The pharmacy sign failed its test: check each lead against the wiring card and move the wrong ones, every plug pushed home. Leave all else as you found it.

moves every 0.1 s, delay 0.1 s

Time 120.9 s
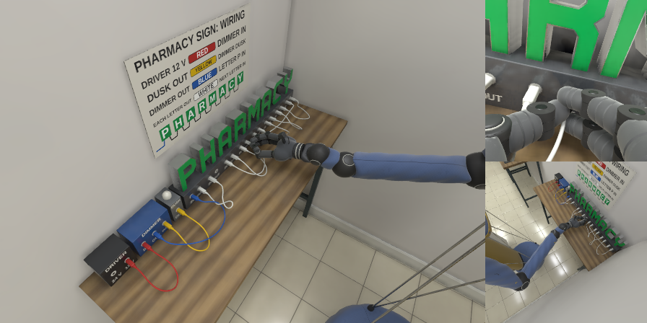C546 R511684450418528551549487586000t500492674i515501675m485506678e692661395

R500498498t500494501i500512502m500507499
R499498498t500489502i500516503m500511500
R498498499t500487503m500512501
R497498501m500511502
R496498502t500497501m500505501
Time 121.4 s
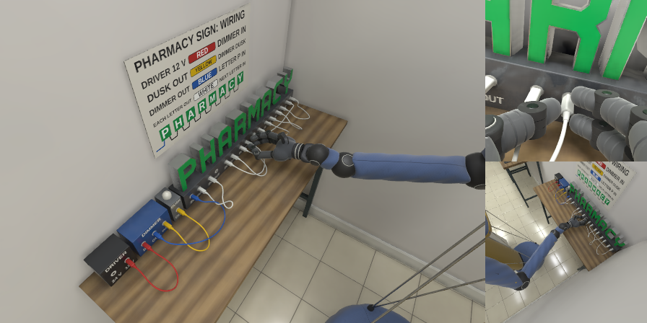C546 R510684450418527550549487586014t500481677i515516678m485518678e691662395

R496498503m500501500
R496498502t500501500m500498500
R497498501t500501500
hold
hold
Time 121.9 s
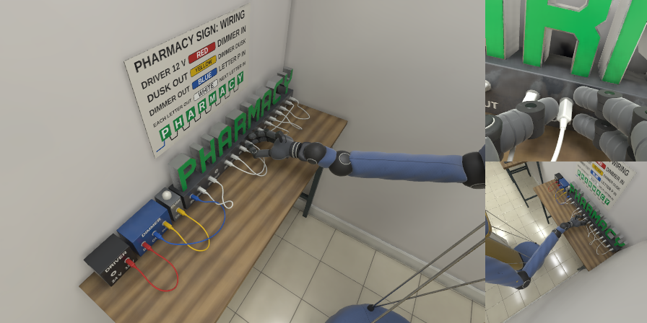C546 R509684452418527550549487586014t500481677i515517678m485518678e690662396

hold
Rt500505500i500496500m500495500
hold
Rt500505500i500496500m500495500
Rt500500499i500495500m500494500
Rm500499499
Ri500495500m500500499
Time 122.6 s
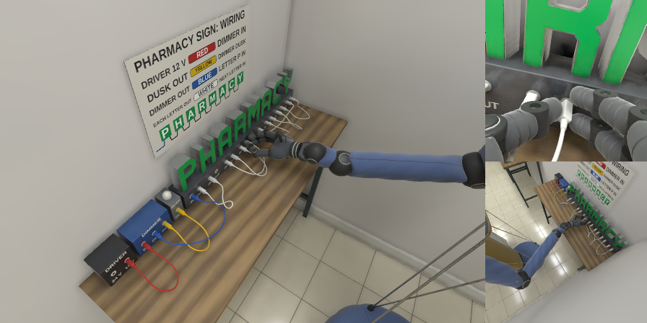C546 R509684452418527550549487586006t500484677i515512678m485513679e690662396

Rt500501500i500501500m500498499
Rt500511496i500494497m500489497
Rt500519492i500488494m500483494
Rt500515493i500490495m500486494
Rt500510496i500496499m500487495
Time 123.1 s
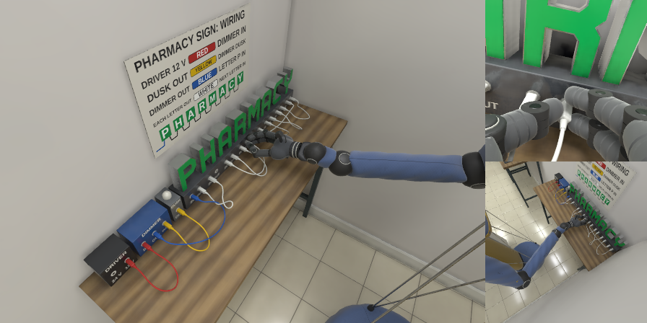C546 R508684452418527550549487586000t500487675i515503674m485513679e690662396

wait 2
R500498499t500510496m500486495
R499498499
hold
R498498500t500512495i500497499m500484494
Rt500514494i500495498m500482493
Rt500517492i500493496m500480491
Rt500519491i500492496m500478490
Rt500522489i500491495m500476489
Rt500524487i500490494m500474487
R500498500
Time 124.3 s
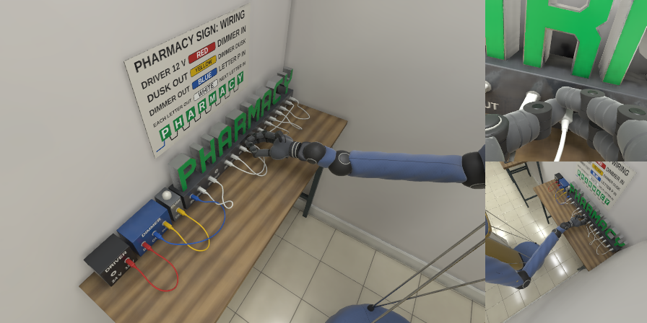C546 R508684452418527550549487586000t500488675i515499673m485512679e689662396

R501498498i500490494m500473487e502497505
R502498497i500490495
R504498497t500521489i500492496m500475488
R505498496t500517492i500495498m500478490
R506499495t500520490i500493497m500476489
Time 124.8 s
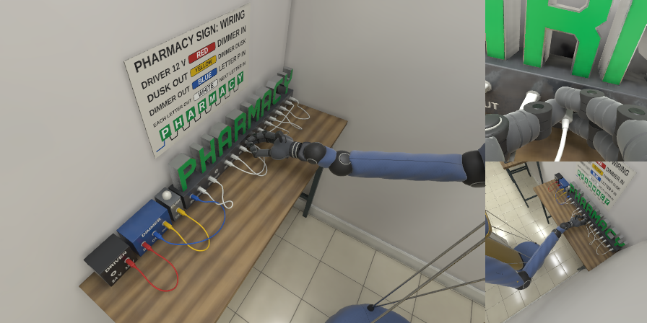C546 R509684452418527550549487586000t500488675i515499673m485513679e690661397

R507499495t500522488i500491495m500474487
R508499495t500524487i500490494m500473486
R508499494i500490494m500472486
R507499495t500521489i500492495m500474487
R504499496t500516493i500496498m500478490
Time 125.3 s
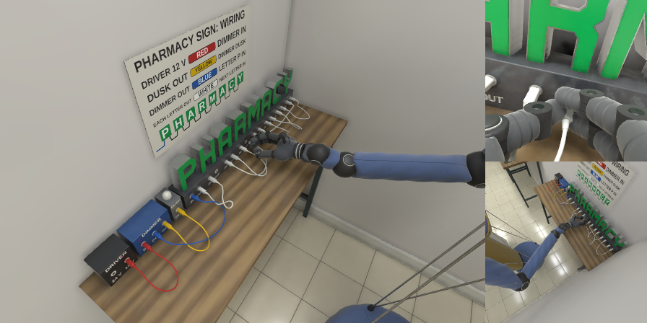C546 R512684450418527550549487586000t500489675i515498673m485512679e693661395

R503499496t500511496i500500501m500482493
R502499496t500509497i500501501m500484494
Rm500484493
hold
hold
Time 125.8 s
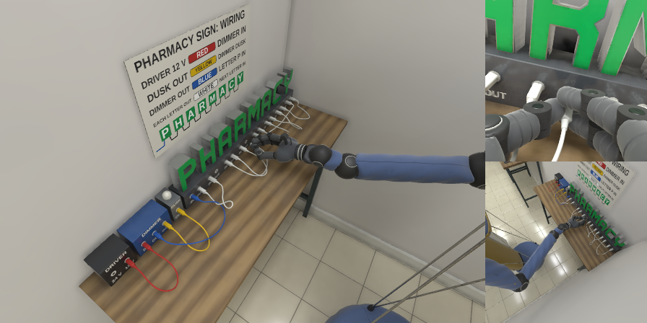C546 R513684449418527550549487586000t500488676i515500675m485512679e694661395

R504496496
R509495493
R511494491
R512494490
R512493488
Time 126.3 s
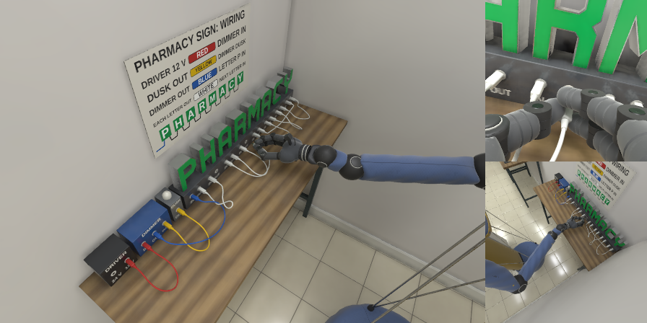C546 R517682446418527550549487586000t500488676i515500675m485512679e699661393

R511493487
R511492485e512499497
R510491484
R507491482
R505492479
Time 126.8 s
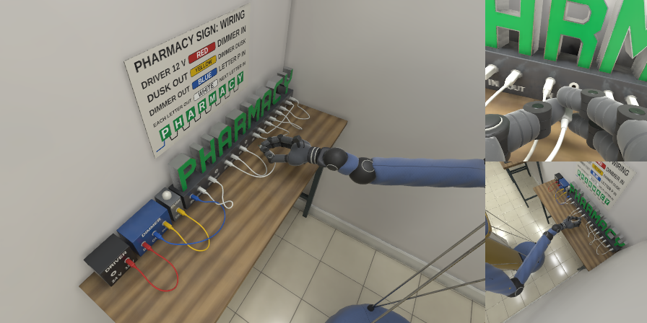C546 R523678438418527550549487586000t500488676i515500675m485512679e704661390

R502492477
R500492476
R497492476
R494494476e493505487
R490495477
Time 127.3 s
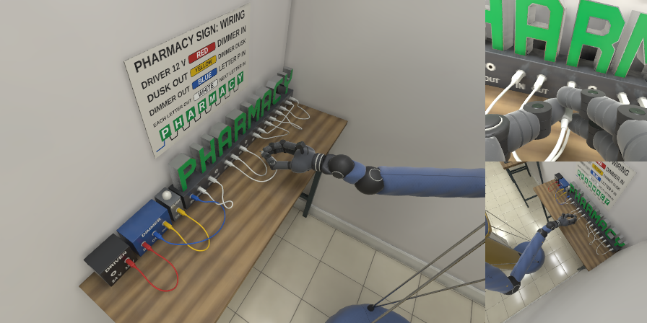C546 R522675425418527550549487586000t500488676i515500675m485512679e703664382

R487495477
R485496478
R483496479500501500500e482507487
R482496481
R480497482
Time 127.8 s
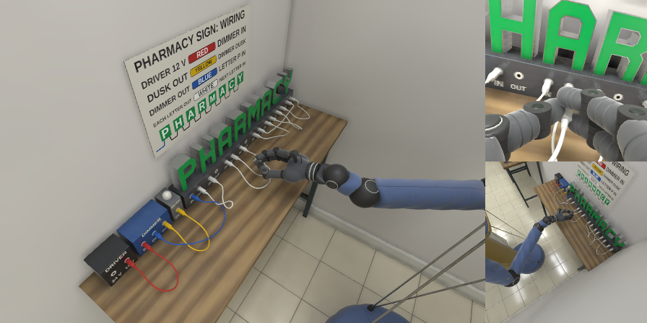C546 R514673414418527551549487586000t500488676i515500675m485512679e693668373

R480500483
R479500484
R479500486
R479501488
R479501492e479502498
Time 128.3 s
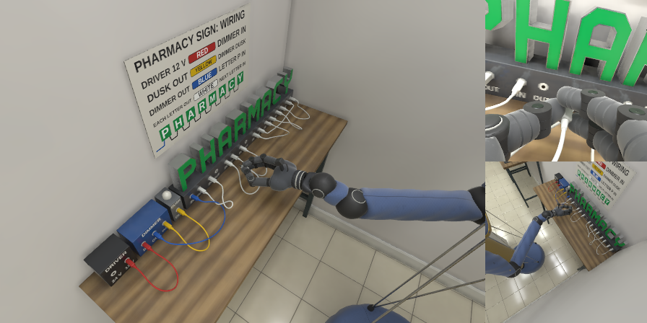C546 R502674407418527551550487586000t500488676i515500675m485512679e681670365

R479503495
R480504498
R480506499
R483507501
R485509501
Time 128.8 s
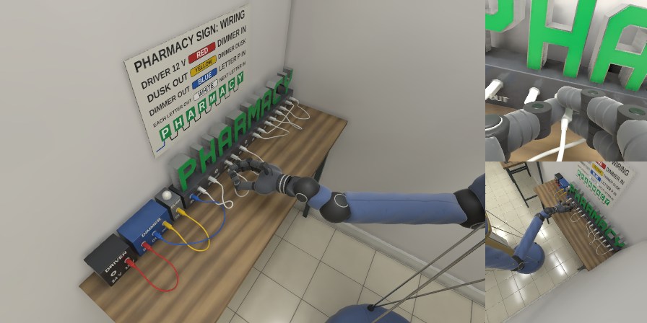C546 R491678406419527551550487586000t500488676i515500675m485512679e670671365

R487509502
R489508503
R492508502e492499505
R495508502500500500500
R498504501
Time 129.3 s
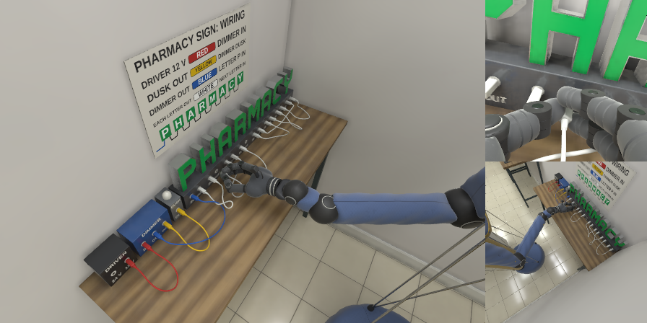C546 R485683408419527551550487586000t500488676i515500675m485512679e665671365

Rt500512494i500499499m500485494
hold
R500498499
hold
hold
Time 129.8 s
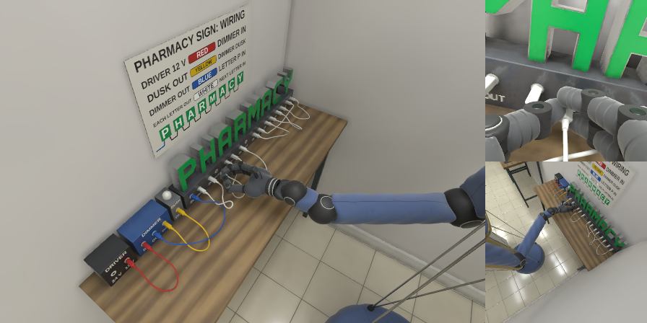C546 R485683408419527551550487586000t500488676i515500674m485513679e665671366

hold
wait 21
R498499500
R496500501
R495500501
R496499501
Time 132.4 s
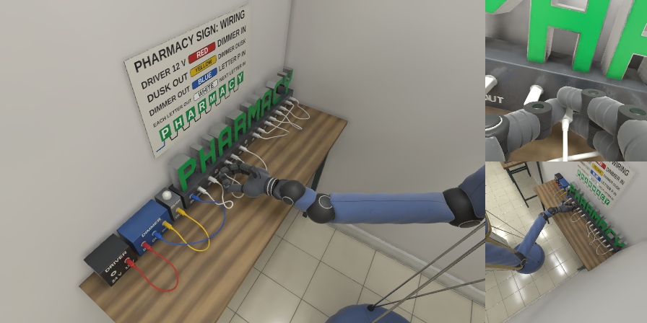C546 R483684409419527551550487586000t500488676i515500674m485513679e664671366

R498499501
R498499500
R497499500
R496500501t500514494i500497499m500483493
R496500502t500517492i500494498m500481492
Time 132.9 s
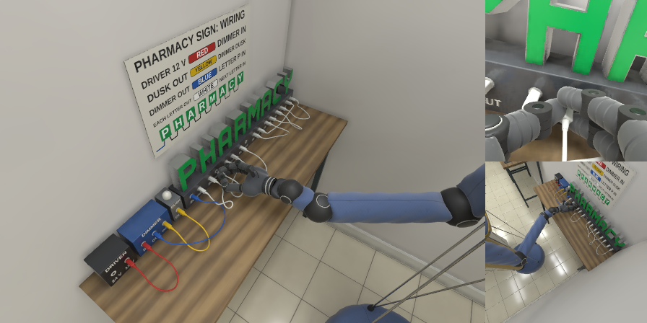C546 R482684410419527551550487586000t500489675i515500674m485513679e662670366

R496499502t500519490i500492496m500478490
R495498502t500522489i500491495m500476489
R493499503t500524487i500489494m500474488
Rt500525487i500489494m500473488
hold
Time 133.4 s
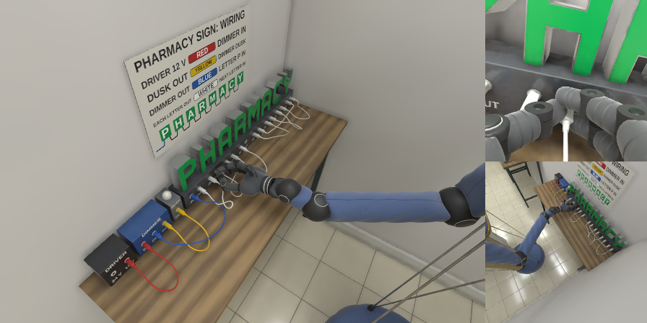C546 R481684411419527551550487586000t500490675i515499674m485513679e661670366

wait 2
R498499500m500473487
R500499499t500520489i500493496m500477489
R500498499t500507496i500505501m500489495
R501498498t500495501i500515504m500501498
R504497496t500492502i500517505m500504499e503500503
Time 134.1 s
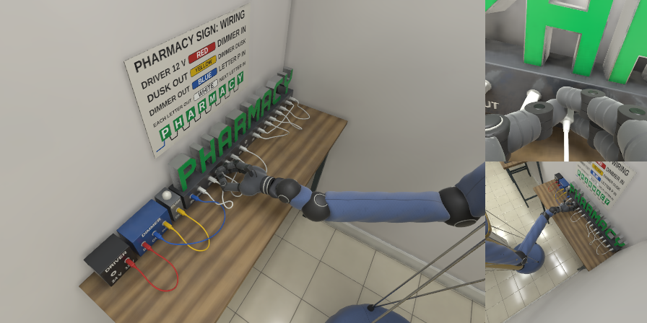C546 R481684411419527551550487586000t500489675i515503674m485514679e662670366

R507495494t500491502i500514504m500504499
R509491493t500493501m500503499
R509488494t500498500i500503500
R505491496
Rt500502500m500499501
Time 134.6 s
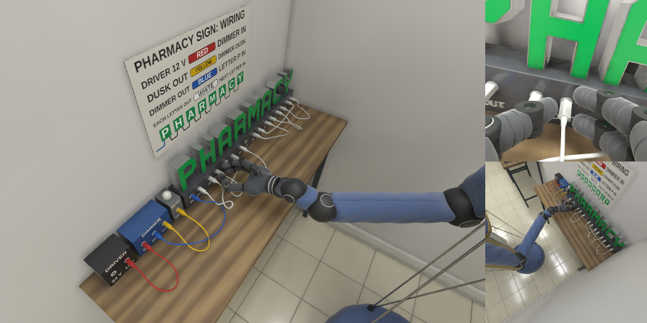C546 R485681408418527551550487586015t500480677i515517678m485518678e665671366

hold
Rm500499500
R501497499
R505493502501500499500
R510489506502500499500
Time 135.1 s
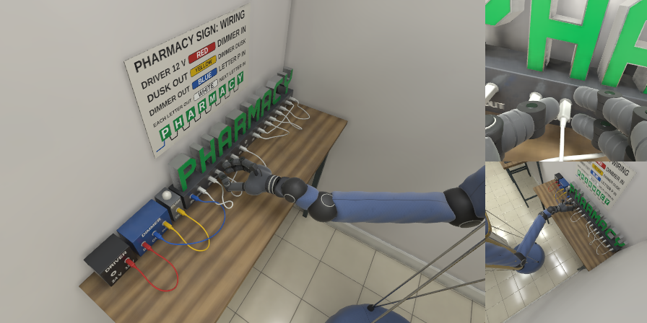C546 R485680409419527551550486586013t500482677i515517678m485517678e665671366

R513488511503501499500
R514488516504501498500e511498515
R515490518504500497500
R517492520503500497500
R520493522504500498500
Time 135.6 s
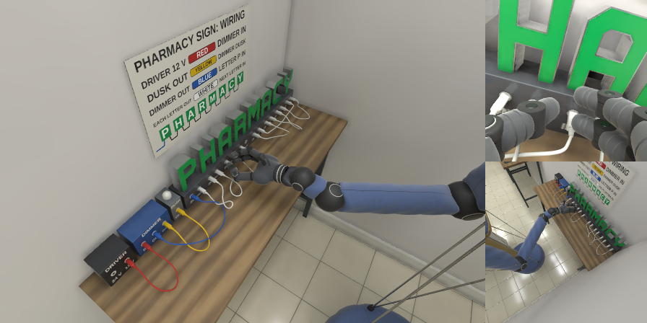C546 R494674419420528553549479584013t500482677i515517678m485517678e672670373

R522494524505500498500e519495520
R522494525505501497500
R521496527505501497500
R520496528505500497500e518492523
R520496530505500497500
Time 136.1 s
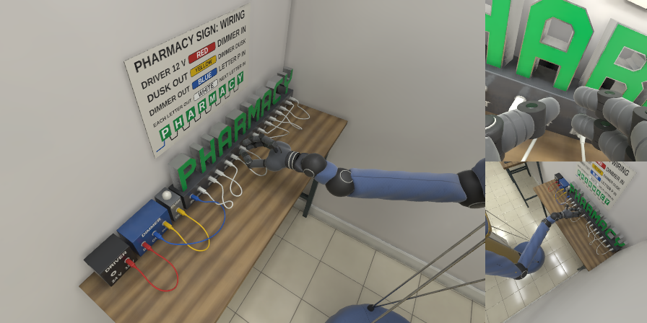C546 R505672433422527556548469582013t500482677i515517678m485517678e683666384

R521497532505501497500e519490525
R522500531505501497500
R522500530505500497500
R522501529505500497500
R522501529505501496500e519489521
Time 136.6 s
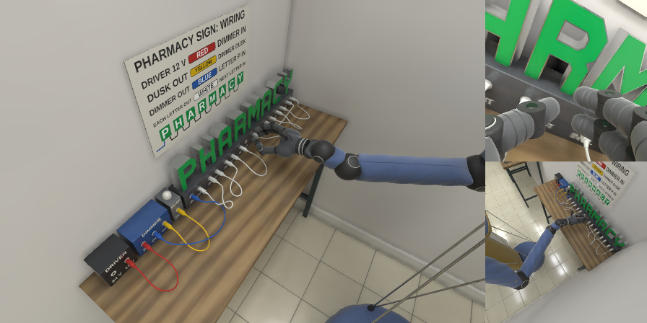C546 R517673451424526559547459578013t500482677i515517678m485517678e694661395

R521501529505501496500
R519501528504500497500
R519501527504500498500
R518501526504501497500e515488517
R517503525504501497500
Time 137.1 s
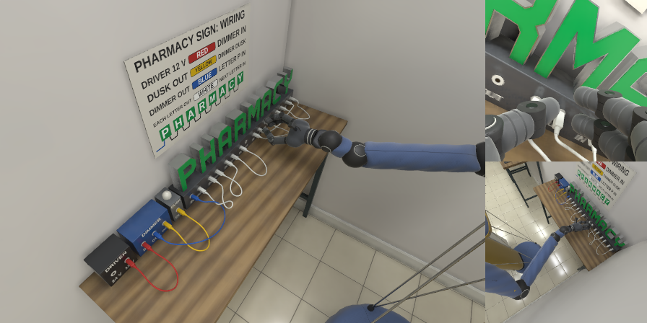C546 R528674468426526562545450574013t500482677i515517678m485517678e703655405

R515503522504500498500
R512504519503500498500
R510505517503501498500
R507505513503501498500
R504502507
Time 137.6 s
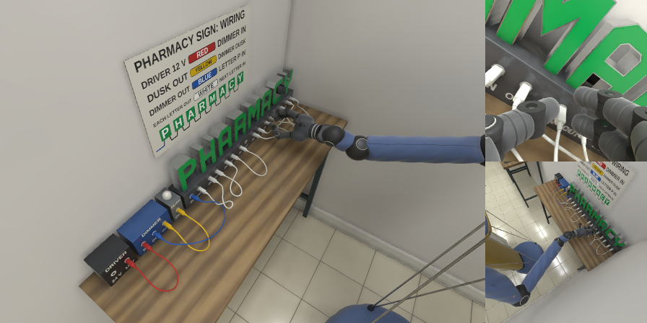C546 R534678479427525564543444571013t500482677i515517678m485517678e707652409

hold
hold
hold
R499499499
R498500500e499498505
R497501501
